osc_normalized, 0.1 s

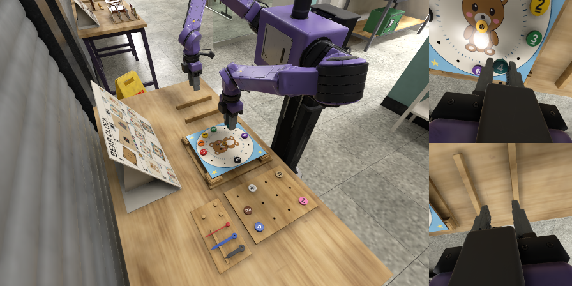R 459 -107 133, 0 0 -100, 17 -99 0, 40. L 383 160 90, 0 2 -100, 18 -98 -2, 26. Base. Camera 637 738 646, -21 -65 -73, -95 32 -2

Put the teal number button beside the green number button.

[0.000, 0.000, 0.000, 0.000, 0.000, 0.000, 0.15, 0.009, -0.036, -0.055, 0.000, 0.000, 0.000, 0.64, 0.000, 0.000, 0.000]
